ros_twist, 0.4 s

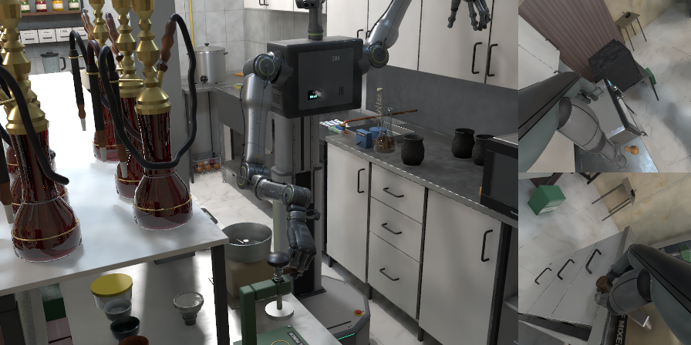R 694 -450 896, 0 -40 -91, 100 0 0, 0, tips 21 45 147, 23 59 148, 7 52 86, -11 48 77, -25 47 69. L 445 407 1588, 0 0 -100, -100 0 0, 114, tips 18 13 147, 25 -124 148, 5 -124 149, -15 -125 145, -33 -123 122. Camera 2057 -1169 1775, -86 39 -33, 42 91 -3

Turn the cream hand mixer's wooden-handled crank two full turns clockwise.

right_twist: {linear: {x: 0.007, y: 0.000, z: 0.116}, angular: {x: 0.00, y: 0.00, z: 0.00}}
right_gripper: {position: 0.000}
right_thumb: {thumb_x: 0.002, thumb_y: 0.022, thumb_z: -0.012}
right_index: {index_x: 0.004, index_y: -0.016, index_z: -0.013}
right_middle: {middle_x: 0.000, middle_y: 0.000, middle_z: -0.009}
right_ring: {ring_x: 0.000, ring_y: 0.000, ring_z: -0.006}
right_little: {little_x: 0.000, little_y: 0.000, little_z: -0.007}
left_twist: {linear: {x: 0.004, y: -0.002, z: 0.000}, angular: {x: 0.00, y: 0.00, z: 0.00}}
left_gripper: {position: 0.114}
left_thumb: {thumb_x: 0.000, thumb_y: 0.000, thumb_z: 0.000}
left_index: {index_x: 0.000, index_y: 0.000, index_z: 0.000}
left_middle: {middle_x: 0.000, middle_y: 0.000, middle_z: 0.000}
left_ring: {ring_x: 0.000, ring_y: 0.000, ring_z: 0.000}
left_little: {little_x: 0.000, little_y: 0.000, little_z: 0.000}
